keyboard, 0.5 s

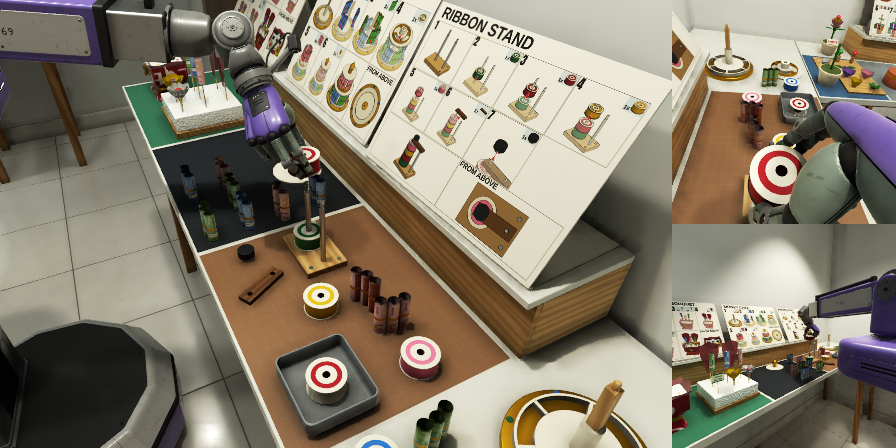R -58 428 735, 47 88 3, 5 1 -100, 52, tips 15 13 122, 24 80 123, 6 79 124, -9 30 72, -18 31 64. Base. Camera 616, 0 61 79, 100 0 0

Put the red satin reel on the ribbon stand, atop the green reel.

> d2 f8 s7 x15
